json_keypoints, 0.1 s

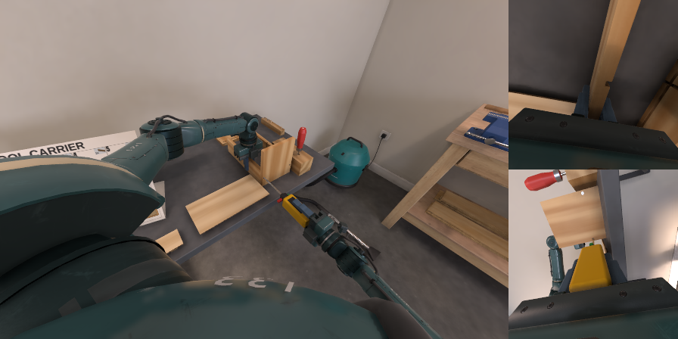R 465 132 45, 35 94 0, 0 0 -100, 42. L 561 392 27, 1 0 -100, 93 -36 1, 15. Base. Head 34 43. Camera 95 45 548, 60 41 -68, 57 -82 0
{"right": {"points": [422.7, 19.5, 45.3, 464.4, 132.0, 76.2, 464.7, 131.9, 14.4]}, "left": {"points": [560.6, 391.9, 146.8, 577.5, 385.8, 26.9, 545.1, 398.2, 26.7]}, "base": [0.0, 0.0, 0.000], "head": [0.601, 0.752]}

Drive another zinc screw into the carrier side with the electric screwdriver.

{"right": {"points": [424.3, 22.6, 45.2, 466.2, 135.0, 71.2, 466.3, 135.0, 19.2]}, "left": {"points": [559.5, 392.1, 132.8, 569.5, 388.6, 12.9, 550.1, 396.0, 12.8]}}
